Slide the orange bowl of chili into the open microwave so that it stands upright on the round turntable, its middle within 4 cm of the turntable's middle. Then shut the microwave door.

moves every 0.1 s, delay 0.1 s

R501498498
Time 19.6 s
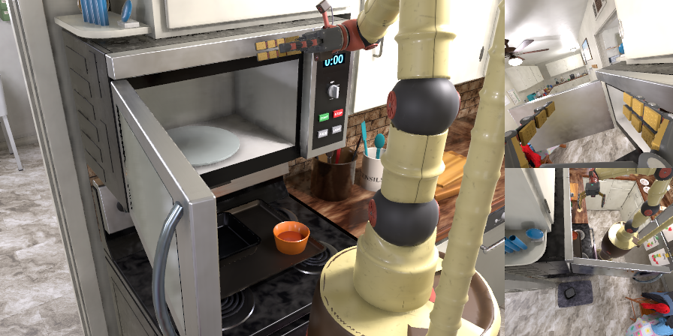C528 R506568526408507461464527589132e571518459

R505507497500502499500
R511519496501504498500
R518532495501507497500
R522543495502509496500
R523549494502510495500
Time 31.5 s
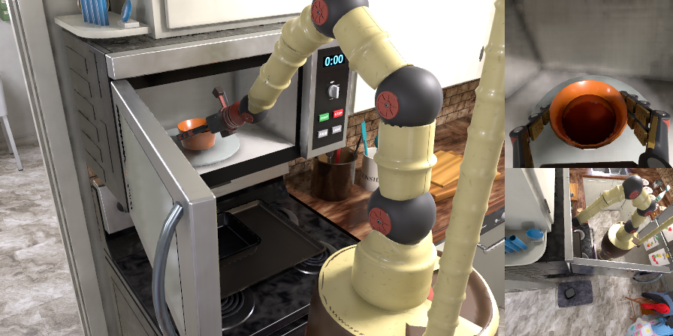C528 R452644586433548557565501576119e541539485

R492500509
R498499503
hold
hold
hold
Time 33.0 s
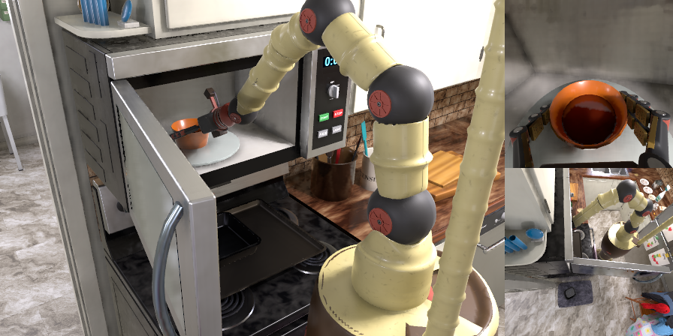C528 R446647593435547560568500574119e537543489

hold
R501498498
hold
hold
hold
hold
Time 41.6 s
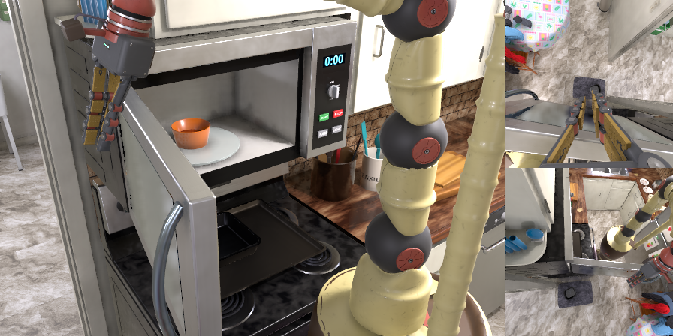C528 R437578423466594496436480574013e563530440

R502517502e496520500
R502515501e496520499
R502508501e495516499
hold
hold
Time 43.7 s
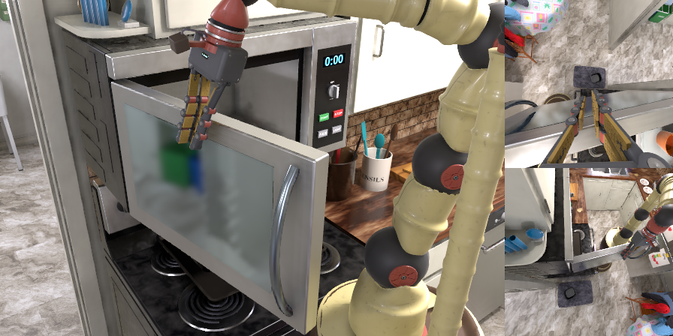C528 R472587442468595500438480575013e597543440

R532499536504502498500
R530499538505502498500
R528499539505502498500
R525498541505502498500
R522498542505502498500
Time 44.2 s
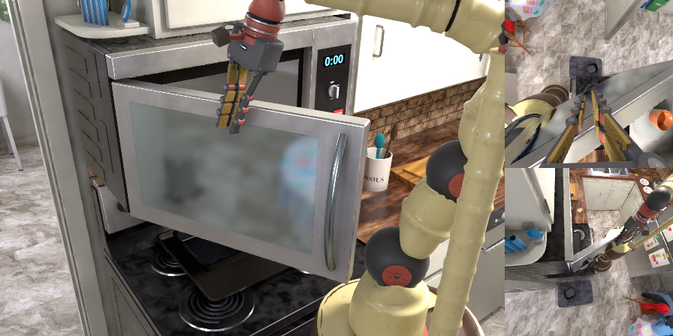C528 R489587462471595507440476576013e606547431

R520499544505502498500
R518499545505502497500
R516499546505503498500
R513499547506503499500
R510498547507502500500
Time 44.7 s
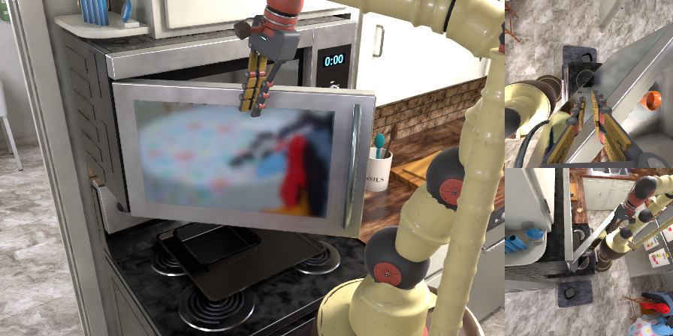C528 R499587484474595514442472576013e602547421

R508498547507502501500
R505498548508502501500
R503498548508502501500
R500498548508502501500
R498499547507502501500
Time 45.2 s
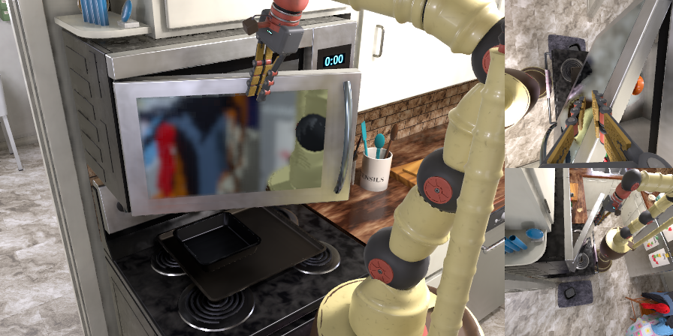C528 R502586509473593526445463575013e592545419

R495499544506502501500
R493498540506502502500
R493498535506502501500
R493498531505502501500
R492498526504501501500
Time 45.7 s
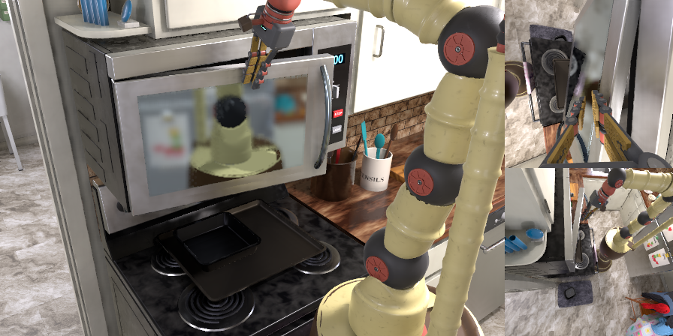C528 R498586531472589535448455573013e582542427

R492499522503501501500
R493499518503501501500
R495498515
R497498511502500501500
R498499508
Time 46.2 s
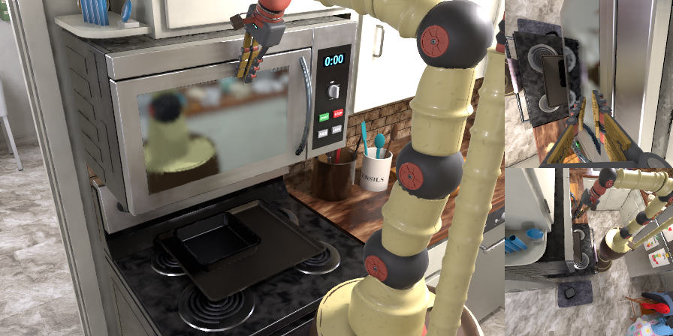C528 R494586543472587540450451571013e576541433

R499498504
hold
R501498499
hold
hold
hold
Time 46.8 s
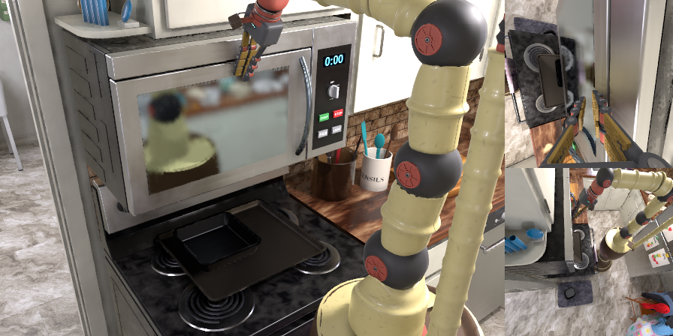C528 R493586545471587541450450571013e575541435

hold
R503498498
R503497498
hold
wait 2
R507496491499500500500
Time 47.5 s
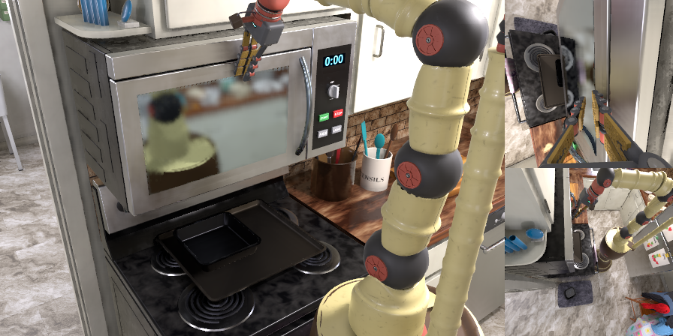C528 R493586545471587541450450571013e575541435

R513493482498500499540
R518490475497500498540
R519491472496500498540
R519491473496500498540
R518491474495500497540
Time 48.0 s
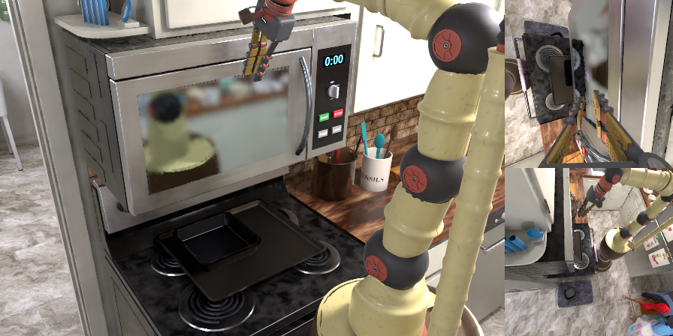C528 R500583534473589537449454573021e580542429

R517491475495500497540
R516491477496500498540
R514493482497500499540
R511495487497500499540
R506497493498500499540
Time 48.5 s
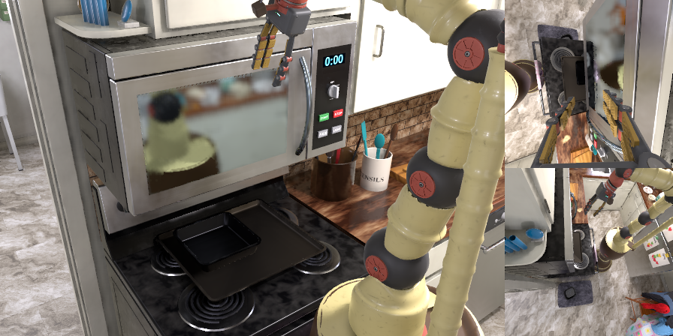C528 R508579523476592531447461575065e585543422

R502498498499500499540
R501499501499500500540
R501499501500500500540
R502499500500500500536
hold
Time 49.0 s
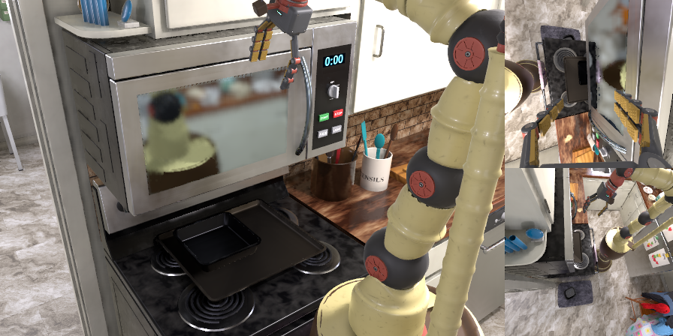C528 R509579522477593530447462576109e585543422

R502498500
hold
hold
hold
hold
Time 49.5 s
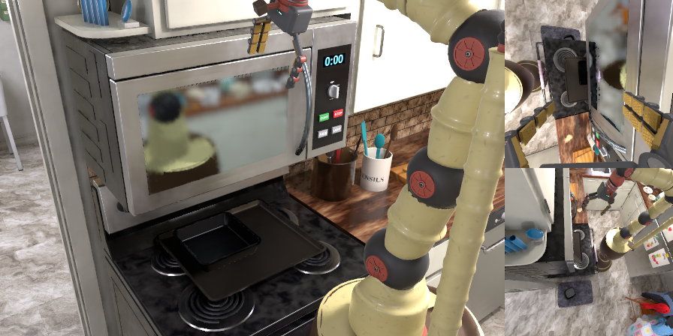C528 R509579522477593530447462576132e585543422

hold
hold
hold
hold
hold
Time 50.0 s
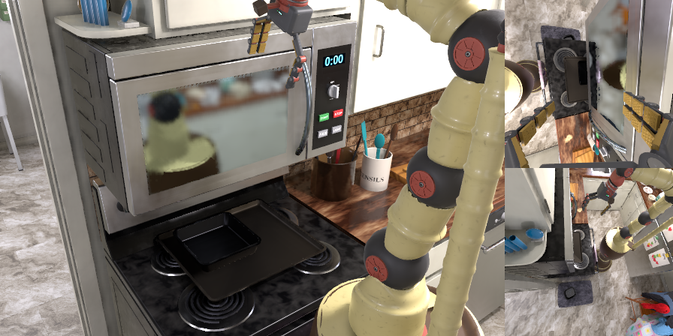C528 R509579522477593530447462576132e585543422

hold
hold
hold
hold
hold
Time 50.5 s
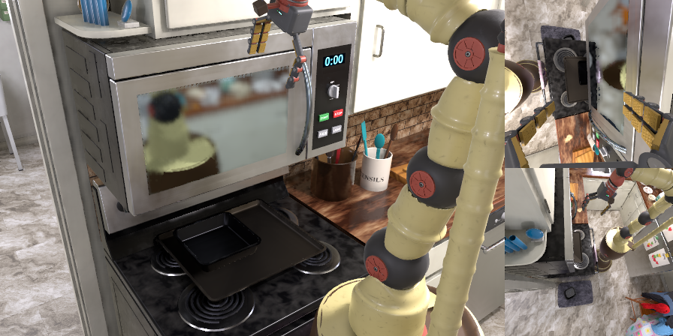C528 R509579522477593530447462576132e585543422

done
